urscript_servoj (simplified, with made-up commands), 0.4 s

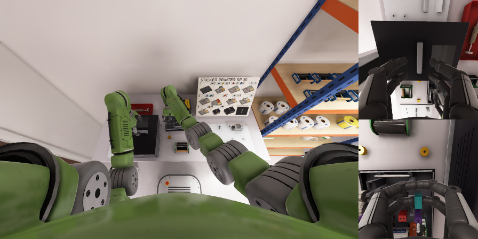R joints -28 37 6 48 140 127 70, 513 59 70, -21 -1 -98, -6 100 0, 0, tips 18 -6 129, 18 4 129, -18 12 130, -18 -13 130. L joints 10 -37 79 72 118 151 -72, 409 253 187, 0 0 -100, 100 0 0, 46, tips 18 31 147, 18 -31 147, -18 -31 146, -18 31 147. Torso joints 847. Base. Head 0 60. Camera 100 2 827, 50 0 -87, 0 -100 0
right: servoj([-0.4914, 0.6409, 0.1081, 0.8334, 2.4482, 2.2095, 1.2246])
right: rq_move(255)
right: set_thumb([0.018, -0.006, 0.129])
right: set_index([0.018, 0.004, 0.129])
right: set_middle([-0.018, 0.012, 0.130])
right: set_ring([-0.018, -0.013, 0.130])
left: servoj([0.1664, -0.6539, 1.3828, 1.2613, 2.0534, 2.6291, -1.2502])
left: rq_move(162)
left: set_thumb([0.018, 0.031, 0.147])
left: set_index([0.018, -0.031, 0.147])
left: set_middle([-0.018, -0.031, 0.146])
left: set_ring([-0.018, 0.031, 0.147])
set_torso([0.847])
set_base([0.000, 0.000, 0.0000])
set_head([0.0016, 1.0478])

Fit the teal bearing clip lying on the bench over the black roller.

right: servoj([-0.4901, 0.6436, 0.1011, 0.8292, 2.4565, 2.1955, 1.2308])
right: set_thumb([0.018, 0.007, 0.120])
right: set_index([0.018, -0.017, 0.113])
right: set_middle([-0.018, -0.009, 0.116])
right: set_ring([-0.018, 0.009, 0.115])
left: rq_move(161)
left: set_thumb([0.018, 0.030, 0.147])
left: set_index([0.018, -0.031, 0.146])
left: set_middle([-0.018, -0.032, 0.146])
left: set_ring([-0.018, 0.032, 0.147])
set_base([0.000, 0.000, 0.0001])
